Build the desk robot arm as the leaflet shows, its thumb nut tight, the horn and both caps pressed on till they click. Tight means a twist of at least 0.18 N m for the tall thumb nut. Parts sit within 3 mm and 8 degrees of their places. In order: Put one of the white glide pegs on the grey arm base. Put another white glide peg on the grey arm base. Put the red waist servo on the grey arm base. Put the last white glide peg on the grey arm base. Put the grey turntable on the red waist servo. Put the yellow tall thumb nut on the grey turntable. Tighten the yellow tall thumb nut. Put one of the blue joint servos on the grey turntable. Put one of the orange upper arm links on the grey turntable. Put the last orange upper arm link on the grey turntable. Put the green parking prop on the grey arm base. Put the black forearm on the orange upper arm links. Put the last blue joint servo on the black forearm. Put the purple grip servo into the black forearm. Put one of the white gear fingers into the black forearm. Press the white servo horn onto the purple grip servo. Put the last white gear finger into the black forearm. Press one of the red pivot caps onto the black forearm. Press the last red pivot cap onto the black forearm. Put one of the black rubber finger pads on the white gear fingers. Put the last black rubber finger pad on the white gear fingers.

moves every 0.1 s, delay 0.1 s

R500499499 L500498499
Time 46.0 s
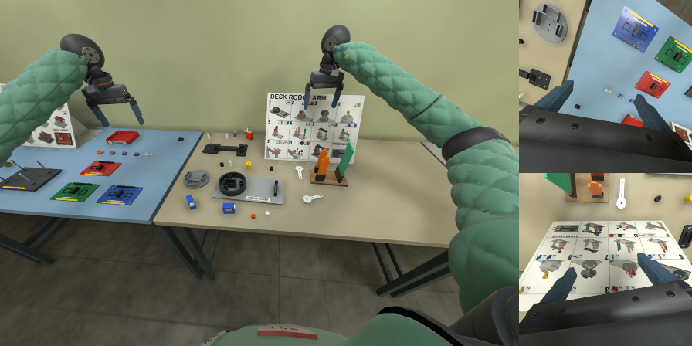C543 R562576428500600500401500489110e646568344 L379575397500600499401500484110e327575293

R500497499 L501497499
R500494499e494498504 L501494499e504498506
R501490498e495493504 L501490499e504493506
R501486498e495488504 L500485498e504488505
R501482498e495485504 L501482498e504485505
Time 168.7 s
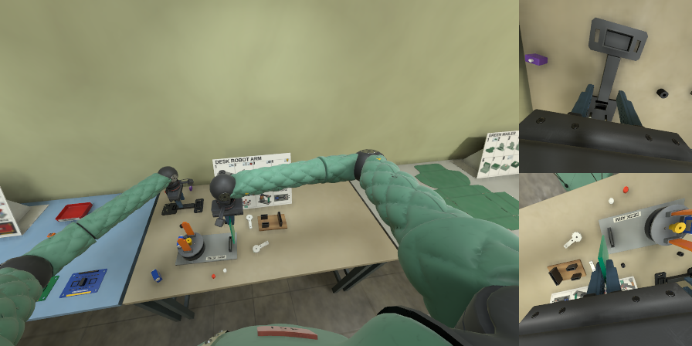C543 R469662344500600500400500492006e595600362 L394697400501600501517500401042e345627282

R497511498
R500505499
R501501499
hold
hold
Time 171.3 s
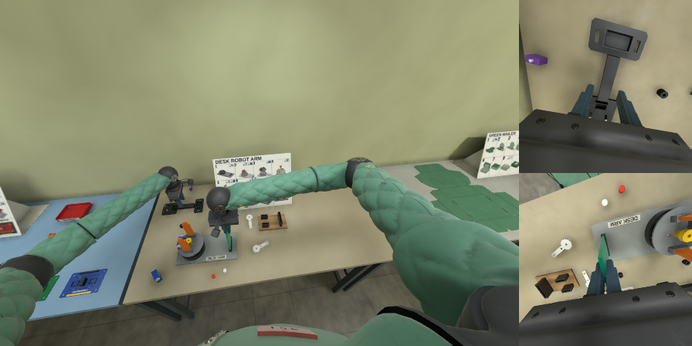C543 R466675343500600499400500493006e591606360 L394696400501600501517500401042e345627282

R501501499
hold
hold
hold
R501499499
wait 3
R501498499
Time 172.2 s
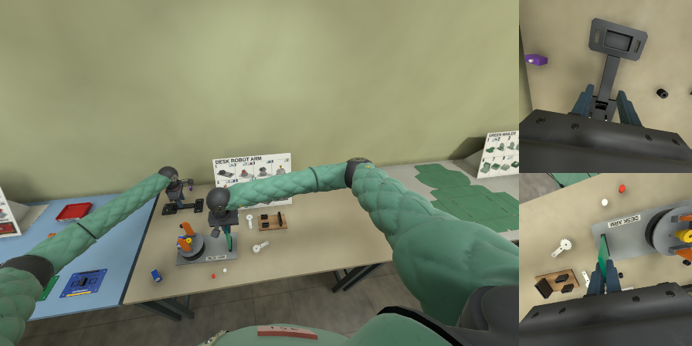C543 R466675343500600500400500493006e591607360 L394696400501600501517500401042e345627282

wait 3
R502499499500500500514 L502508499
R502500499501500500511 L503518498499500501500
L503522498
L501518499500500501491
L500511498
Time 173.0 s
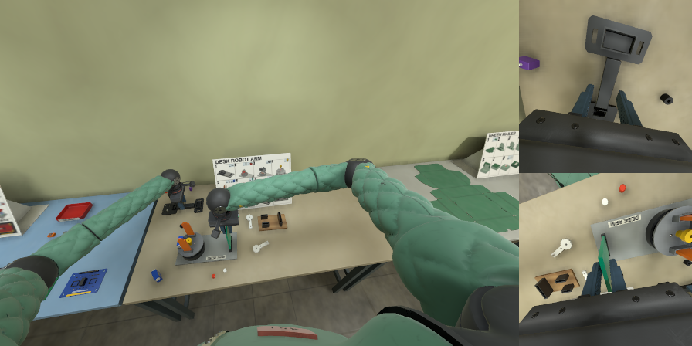C543 R466675343500600500400500493017e591607360 L395702400501600500516500401042e347630283

L500504498
hold
hold
L502498500500500500467
hold
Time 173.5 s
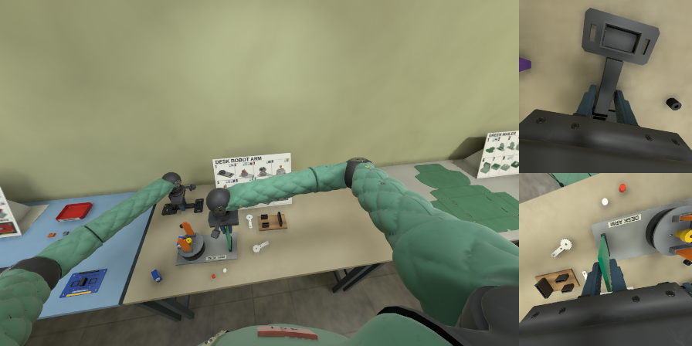C543 R466675343501600500400501493017e591607360 L394706400500600500516500401033e348631282

L501498499
hold
hold
L501498499
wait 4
R502499500
hold
hold
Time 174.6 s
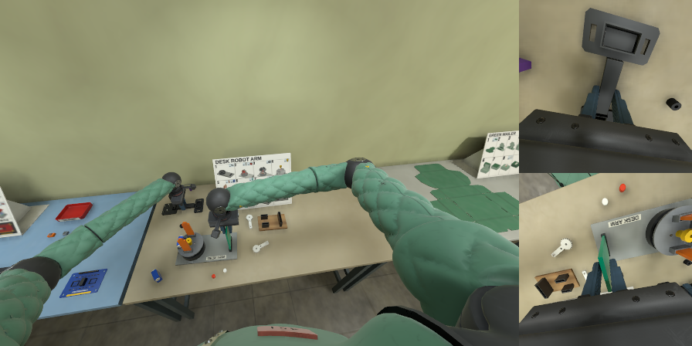C543 R466675343500600500400501493017e591607360 L394706400500600500516500401023e348631282

hold
Le502495510
Le497485514
Le494478517
Le494476518
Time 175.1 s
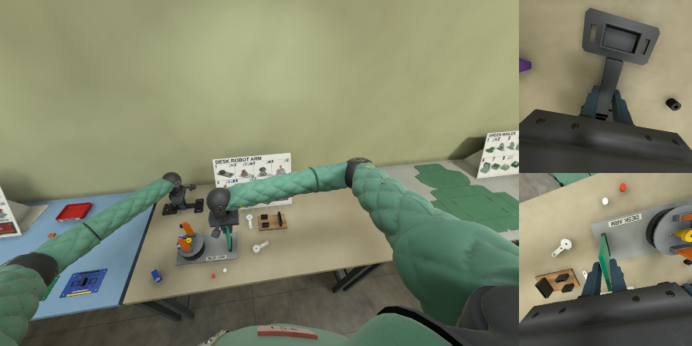C543 R466675343500600500400501493017e591607361 L394706400500600500516500401023e347628284

Le494475519
Le496476519
L501498499e497476519
Le499476520
Le500477520
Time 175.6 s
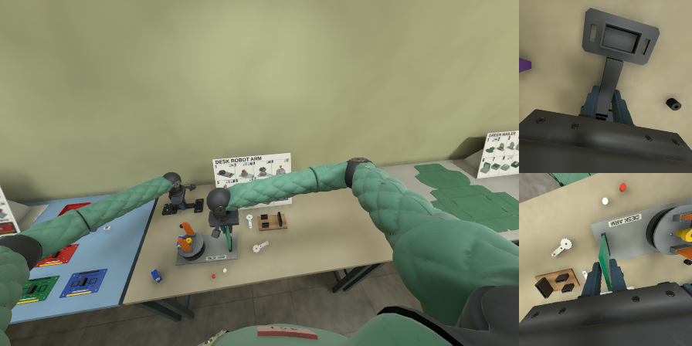C543 R466675343501600500400501493017e591607360 L394706400501600500516500401024e341614290

Le501478519
Le502478519
Le504478521
Le505477521
Le506478521
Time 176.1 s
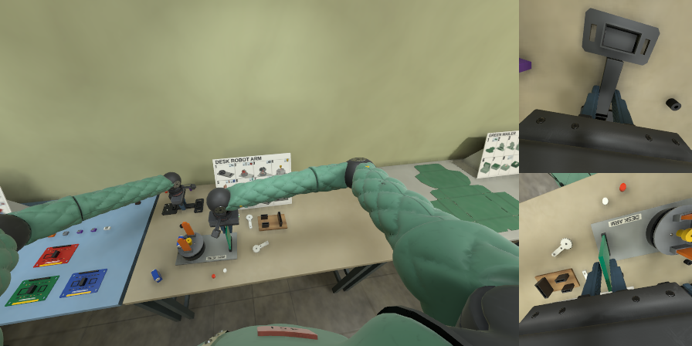C543 R466675343501600500400501493017e591607360 L394706400501600500517500401024e339601297

Le507479521
Le508479521
Le509478521
Le511479522
Le510484518
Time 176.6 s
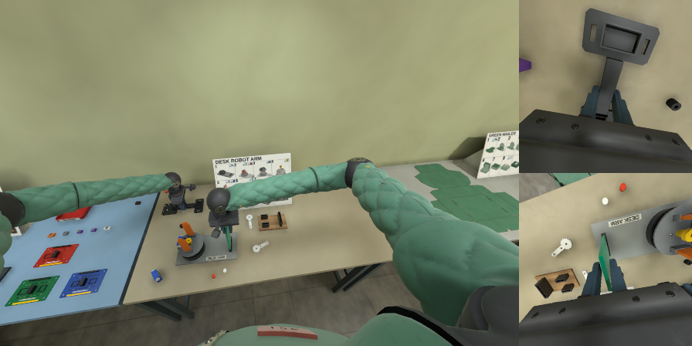C543 R466675343501600500400501493017e591607360 L394706400501600500517500401024e339587305

hold
hold
hold
R500491498 L500490500
R501482498 L501481500e502494504
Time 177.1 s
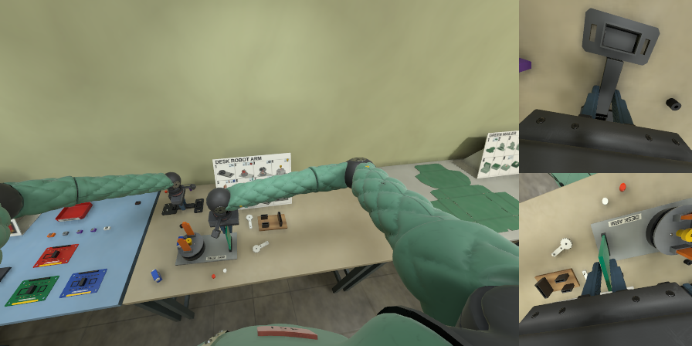C543 R466675343501600500400501493017e591607360 L394706400501600500517500401023e340582308

R504471498500501501500 L502468499500501500500e499487503
R511466498499503500516 L504460497500502500500e496484500
R529472497499509500500 L504449497500504500500e493480497
R547486495500516500500 L504445495499507500500e492478495
R560498495500520500500 L507441492499512500500e493476496
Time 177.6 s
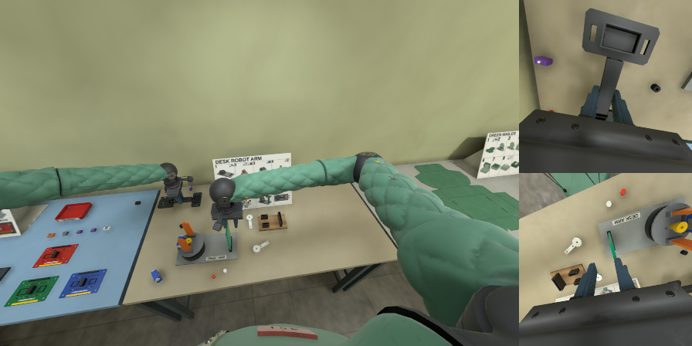C543 R474662342500600500400500501033e597601361 L395688399501600500512500401023e337573305

R564505496500522500500 L510439489500517500500e492474494
R562511496500521500500 L514447484500524500500
R557514495500520500500 L516458480499529500500
R552518495500518500500 L518470478499533500500
R543521497500515500500 L518480478499533500500e501493502
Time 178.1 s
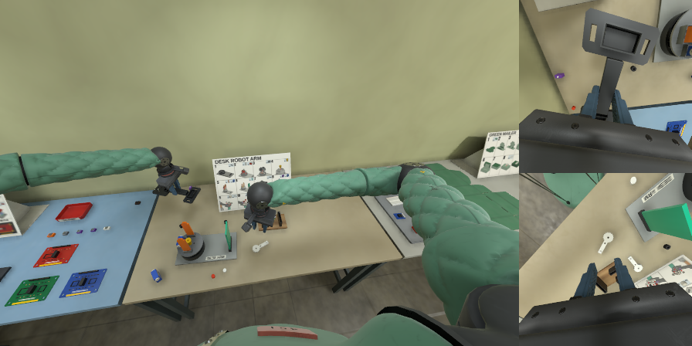C543 R503667341499600500407499538033e627601348 L401662392500600500474500404023e329560299

R528522498500510499500 L519487478499533500500e501494502
R515520499 L521488479499533500500e503494505
R505513499500501500500 L520489479500533500500e502496503
R502508499 L520490478500533500500e502497504
L519489477500533500500e503497504
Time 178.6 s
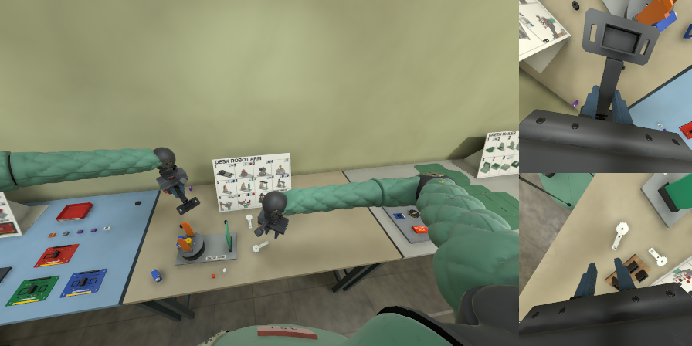C543 R513677341500600500413500548033e639605338 L411657380500600499424499435023e327557297

L519490477499533500500e503496505
L519487480499532499500
L520491478499533500500
L520490478500533500500
L520489478500533500500e504494506
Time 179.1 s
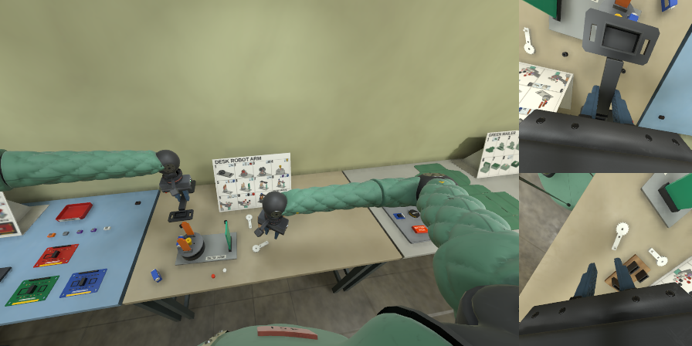C543 R513677341500600500412500548033e639604338 L420652369500600498401499488023e327553296

L520489478500533500500e504492507
Re498498502 L520489477500533500500e505494508
L520490476499533500500e504495507
L519490477499533500500e504496507
L519489478500533500500e507496509
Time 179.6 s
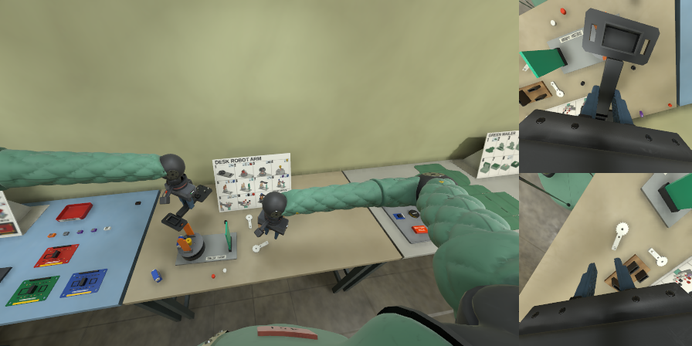C543 R513677341500600500412500548033e639604338 L429647357499600499411500546023e328550297

L519490478500533500500e506494509
L520491477500533500500e508494511
L519492478499533500500e509496512
L518496478500532500500e508498511
L518502478500532500500e509499513
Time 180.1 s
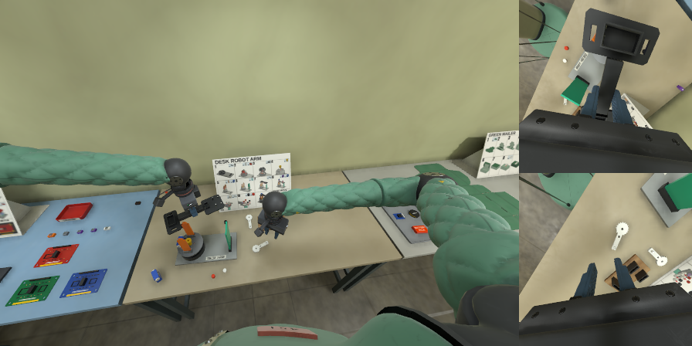C543 R513677341500600500412500548033e639604338 L437644346499600499452500588023e330546300

L516512480500528500500
L513520484499522500500
L509523489500514500500
L505519495500506500500
L502513497
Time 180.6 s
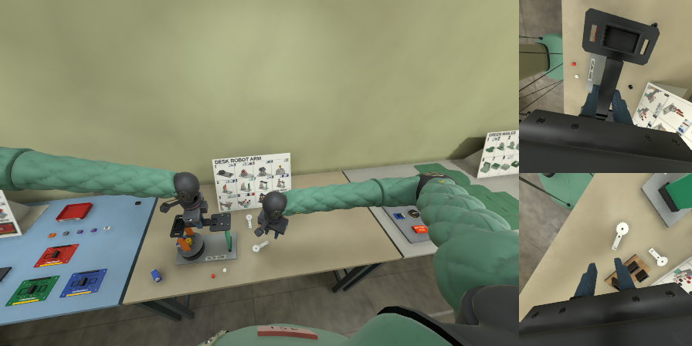C543 R513677341500600500412500548033e639604338 L443652339498600500489500599023e334549306

L500507498
hold
L500499499
hold
hold
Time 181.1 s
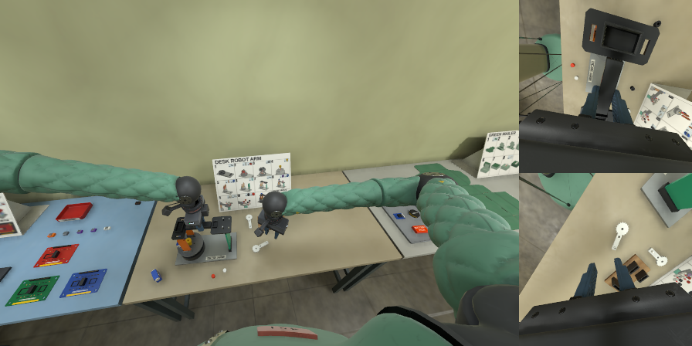C543 R513677341500600500412500548033e639604338 L443655339498600499489501599023e334552307

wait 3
R500499499
hold
hold
L500502499501500499500
L499505499501500498500
L499505498
L499501499
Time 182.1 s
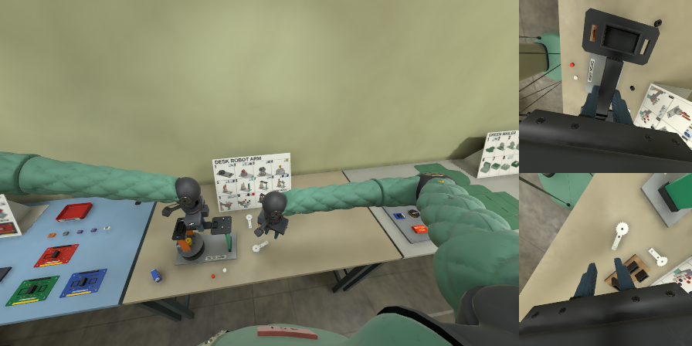C543 R513677341500600500412500548033e639604338 L443656339500600500489500599023e334553306

hold
R500499499
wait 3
L501500499
L501502499500499500500
L501503499
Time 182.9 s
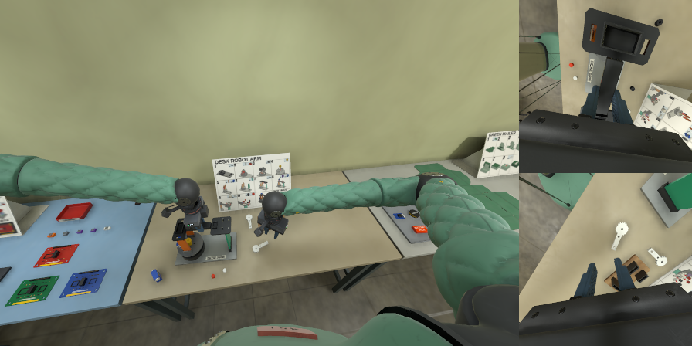C543 R513677341500600500412500548033e639604338 L442657339500600500489500599023e333553306

L501503498
L501503498
L501503498e505500506
L501503499
L500503500
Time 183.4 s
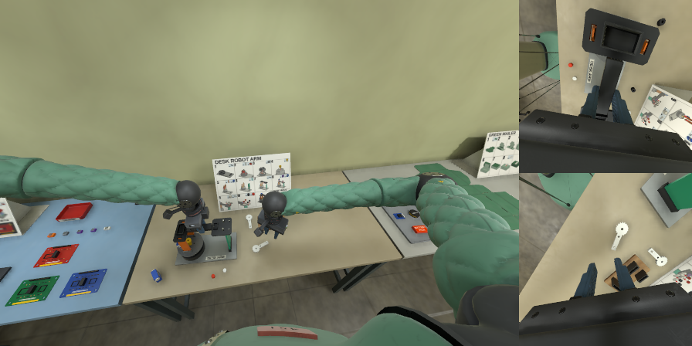C543 R513677341500600500412500548033e639604339 L443659339500600500488500599023e334554307

L500504499
L500504499500499500500
L501503499
hold
hold
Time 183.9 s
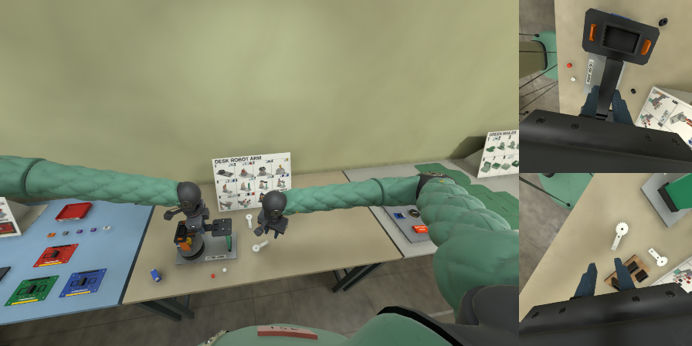C543 R513676341500600500412500548033e639604339 L442661339500600500487500599023e335555307

hold
L500500499500500500515
L500500499500500500511
hold
hold
hold
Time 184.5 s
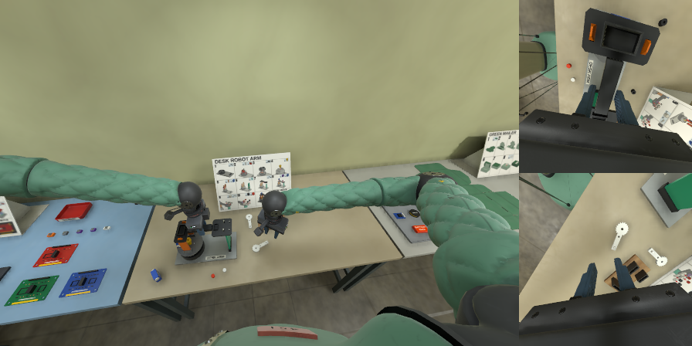C543 R513676341500600500412500548033e639604339 L442662339499600500487500599034e335555308

hold
R498493496500499500500 L501491499
R493488492500498500506 L500484500
R482486486500494500500 L497477507501498500500
R471490480500491500500 L493477515500494500496
R461494473500488500500 L486484531500489500500e498492498
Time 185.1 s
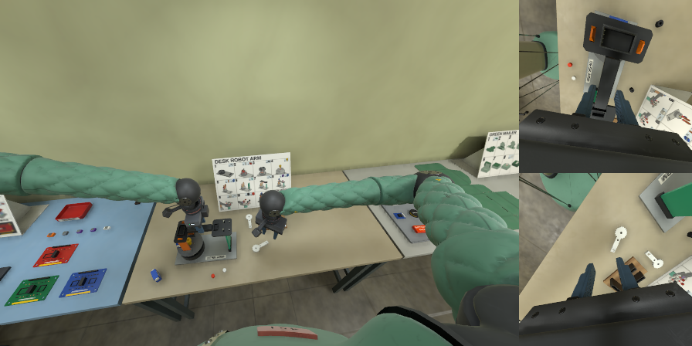C543 R509673338499600500411500545039e635604341 L442657340499600500486500599034e334552306

R454498467500486500500 L479495544500485500500e502496502
R452502464500484500500 L476503550500484500500e504501505
R449505463500484500500 L477506553500483500500e507504509
R450505464500484500500 L478507552500483500500e507506510
R448507464500483500500 L478508554501482500500e511509514
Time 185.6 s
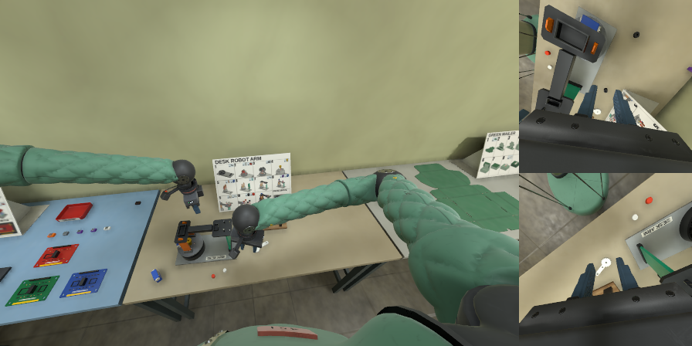C543 R487674323500600499402500522039e610612351 L433655362500600499463501593030e334551306

R448507467500483500500 L478510553501482501500
R447508471500483501500 L478511554501482501500
R445508478500483501500 L477513552500483500500e517512520
R444509483500483500500e435505504 L478515549500484500500
R441507487500483500500e434500501 L481516545501486501500e519516520
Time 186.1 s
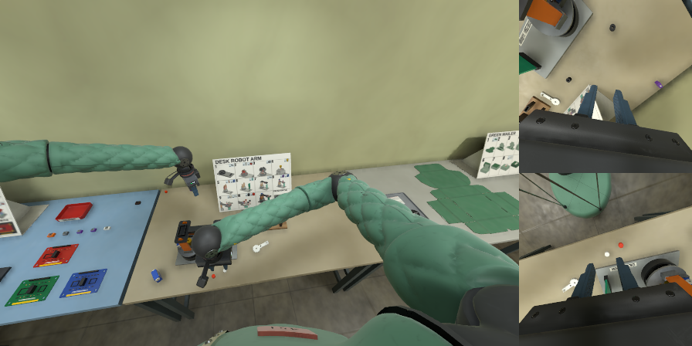C543 R460677307500600500400500492039e576619357 L422661389500600499436501577030e339554312

R440505492500483501500e437495498 L485518535501488501500e517520517
R440508496500483501500e441497498 L491521519501492501500e514522513
R441506501500483501500e444494497 L497516509501496500500e511516510
R442505504500484501500e446492495 L501510502
R443506507500484501500e448493493 L502505499
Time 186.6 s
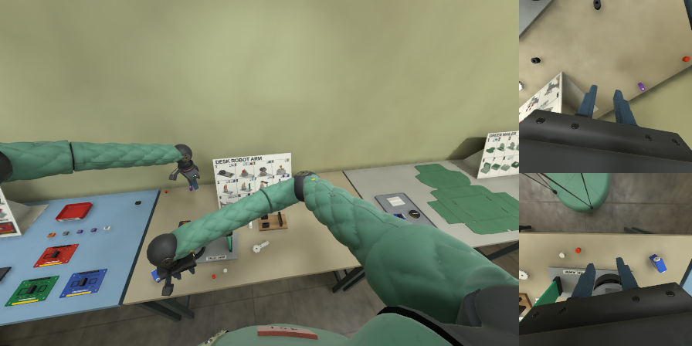C543 R429683303501600499408501462039e543619356 L415671405500600499423500564030e346561317

R445508508500485501500e451493491
R447511507501485501500e452495488
R452514505501487501500e457497486 L502498499
R460517505500489501500e463501485
R474518504500492501500e476505487
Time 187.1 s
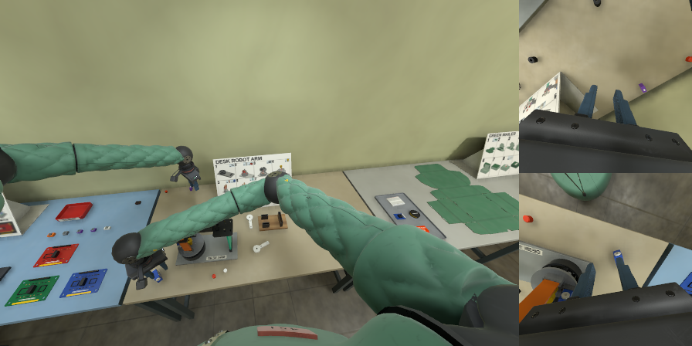C543 R401688306501600500421501439039e519615351 L416673405500600499423500564030e347561318

R488518503
R498513501
R501506500
R501501499
hold
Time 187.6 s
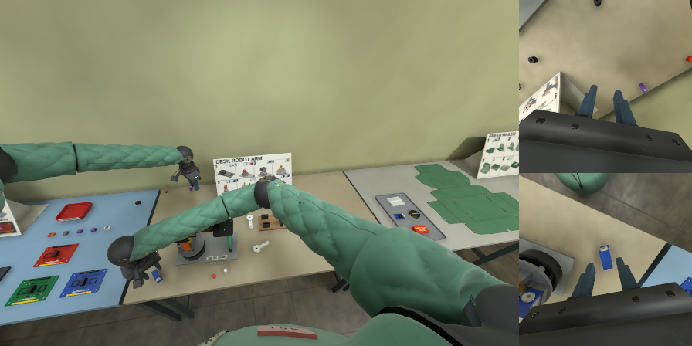C543 R394696308500600500425500433039e513617348 L416673405500600499423500564030e347561318

hold
R501499499
L501498499
hold
R502498499
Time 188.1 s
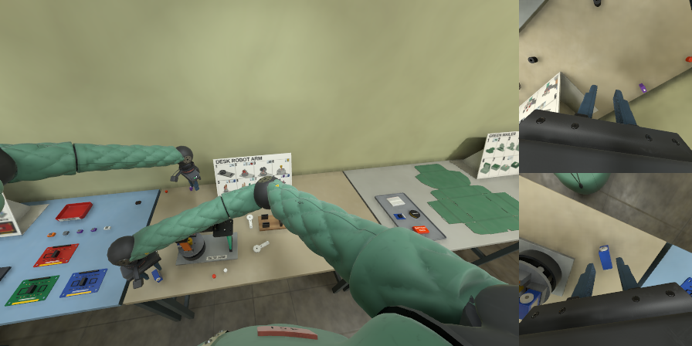C543 R394696308500600500425500434039e513617348 L416673405500600499423500564030e347561318

R503498499 L502498499
hold
L502498499
hold
hold
R499508499
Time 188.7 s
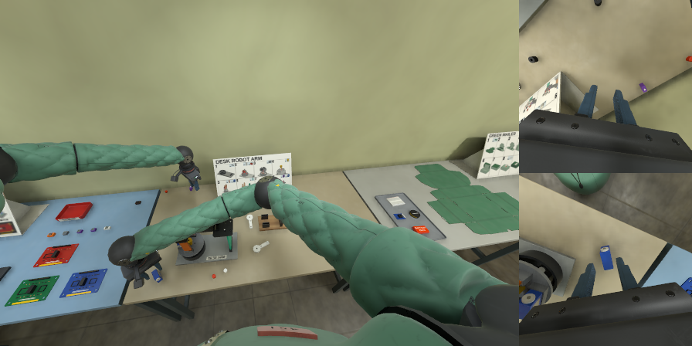C543 R394696308500600500425500434039e513617348 L416673405500600499423500564030e347561318

R497518498500501500500
R498522498
R501518499500501500491
R502511500
R501504500
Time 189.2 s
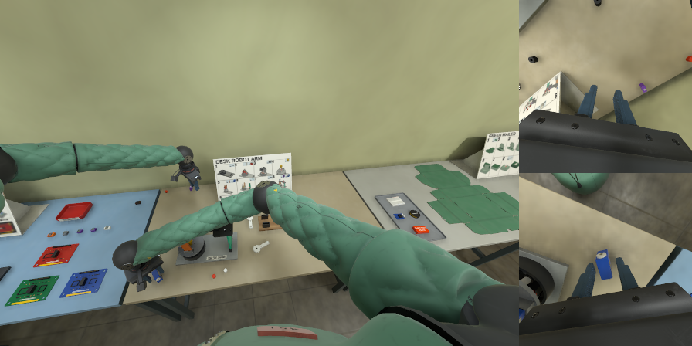C543 R393705308501600499424500434031e512621345 L416673405500600499423500564030e347561318

hold
R501499499
R501499499500500500471
hold
hold
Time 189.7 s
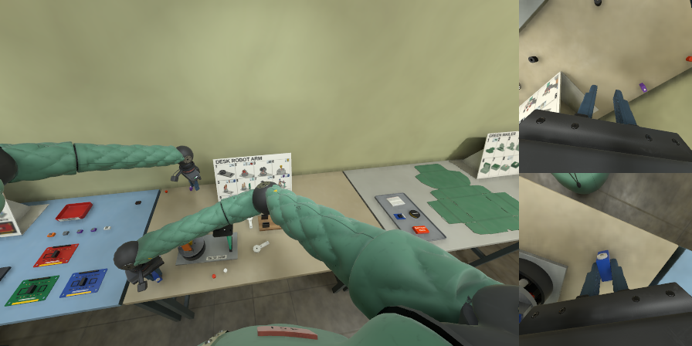C543 R393705308500600499424500435019e511621345 L416673405500600499423500564030e347561318

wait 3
R501492499
R501485499
R502474500e501492505
R503465501e501489507
R505455503500502500500e503484511
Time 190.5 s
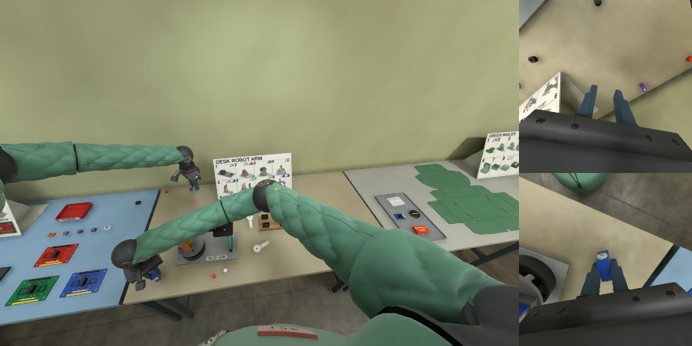C543 R393701308500600499424500435019e512619346 L416673405500600499423500564030e347561318

R508451505500504500500e505481513
R512446509500507500500e510480515
R516447513500509500500e514481516
R521449519500512500500e520482517
R525454522500514500500e525485516
